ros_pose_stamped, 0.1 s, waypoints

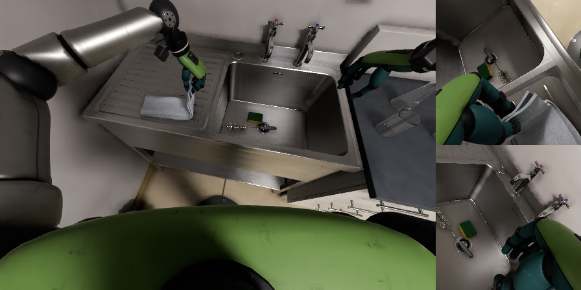R 444 -401 495, 0 1 -100, 96 29 0, 30, tips 15 25 124, 21 70 126, 4 70 126, -12 70 122, -27 72 109. L 554 95 403, 4 33 -94, 11 94 33, 3, tips 16 -37 125, 23 -53 127, 4 -56 126, -13 -47 122, -27 -48 110. Camera 112 -1 813, 44 -1 -90, -2 -100 0
right_pose: {position: {x: 0.4445, y: -0.4006, z: 0.4947}, orientation: {x: -0.594, y: -0.805, z: -0.003, w: 0.002}}
right_gripper: {position: 0.0302}
right_thumb: {thumb_x: 0.0149, thumb_y: 0.0246, thumb_z: 0.1244}
right_index: {index_x: 0.0208, index_y: 0.0696, index_z: 0.1256}
right_middle: {middle_x: 0.0041, middle_y: 0.0699, middle_z: 0.1257}
right_ring: {ring_x: -0.0122, ring_y: 0.0698, ring_z: 0.1219}
right_little: {little_x: -0.0274, little_y: 0.0719, little_z: 0.1089}
left_pose: {position: {x: 0.5542, y: 0.0950, z: 0.4033}, orientation: {x: 0.060, y: 0.984, z: 0.167, w: 0.008}}
left_gripper: {position: 0.0030}
left_thumb: {thumb_x: 0.0160, thumb_y: -0.0367, thumb_z: 0.1254}
left_index: {index_x: 0.0226, index_y: -0.0534, index_z: 0.1266}
left_middle: {middle_x: 0.0043, middle_y: -0.0560, middle_z: 0.1260}
left_ring: {ring_x: -0.0126, ring_y: -0.0474, ring_z: 0.1219}
left_little: {little_x: -0.0273, little_y: -0.0485, little_z: 0.1095}

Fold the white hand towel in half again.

right_pose: {position: {x: 0.4446, y: -0.4003, z: 0.4946}, orientation: {x: -0.599, y: -0.801, z: -0.003, w: -0.002}}
right_gripper: {position: 0.0299}
right_thumb: {thumb_x: 0.0147, thumb_y: 0.0247, thumb_z: 0.1243}
right_index: {index_x: 0.0207, index_y: 0.0692, index_z: 0.1255}
right_middle: {middle_x: 0.0044, middle_y: 0.0702, middle_z: 0.1249}
right_ring: {ring_x: -0.0122, ring_y: 0.0700, ring_z: 0.1219}
left_pose: {position: {x: 0.5598, y: 0.1354, z: 0.4157}, orientation: {x: 0.060, y: 0.994, z: 0.089, w: 0.003}}
left_gripper: {position: 0.0000}
left_thumb: {thumb_x: 0.0170, thumb_y: -0.0577, thumb_z: 0.1174}
left_index: {index_x: 0.0200, index_y: -0.0400, index_z: 0.1224}
left_middle: {middle_x: 0.0045, middle_y: -0.0504, middle_z: 0.1236}
left_ring: {ring_x: -0.0126, ring_y: -0.0477, ring_z: 0.1218}
left_little: {little_x: -0.0272, little_y: -0.0484, little_z: 0.1095}
